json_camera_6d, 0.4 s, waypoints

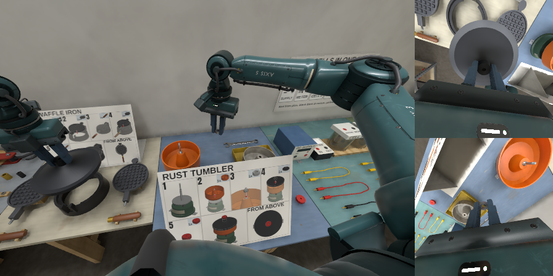R 36 -28 517, 1 75 66, -90 -28 33, 16. L -422 63 427, 0 75 66, 96 -18 20, 27. Base. Head -16 41. Camera 616, 0 -76 -66
{"right": {"position": [0.036, -0.028, 0.517], "rotation": [-0.436, 0.594, -0.676, -0.900, -0.281, 0.333], "gripper": 0.016}, "left": {"position": [-0.422, 0.063, 0.427], "rotation": [-0.268, -0.638, 0.722, 0.963, -0.178, 0.201], "gripper": 0.027}, "base": [0.000, 0.000, 0.000], "head": [-0.278, 0.715]}

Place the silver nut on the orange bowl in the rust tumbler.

{"right": {"position": [-0.063, -0.037, 0.527], "rotation": [0.304, 0.632, -0.712, -0.953, 0.207, -0.224], "gripper": 0.000}, "left": {"position": [-0.422, 0.062, 0.427], "rotation": [-0.268, -0.638, 0.722, 0.963, -0.179, 0.200], "gripper": 0.001}, "base": [0.000, 0.000, 0.000], "head": [-0.278, 0.713]}
